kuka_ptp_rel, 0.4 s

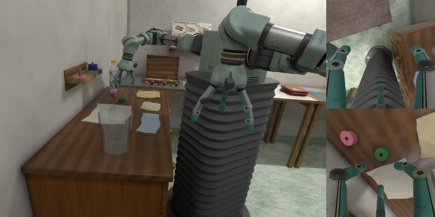R joints 107 75 -112 119 -129 95 106, 423 -420 268, 17 -10 -98, -1 100 -10, 72, tips 0 -44 147, 38 21 147, -38 22 147. L joints 93 67 -77 128 -124 127 2, 364 318 356, 0 0 -100, 97 -26 0, 142, tips 0 82 147, 71 -41 147, -71 -41 147. Torso joints 395. Base. Camera 776 696 565, -47 -81 -35, -88 47 7

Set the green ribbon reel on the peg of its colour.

R: PTP_REL {A1 -1.67, A2 0.94, A3 -2.16, A4 1.01, A5 -2.14, A6 -2.83, A7 3.14}
R: GRIP(71.9)
L: PTP_REL {A1 -0.12, A2 0.00, A3 -0.04, A4 -0.05, A5 -0.05, A6 -0.13, A7 0.01}
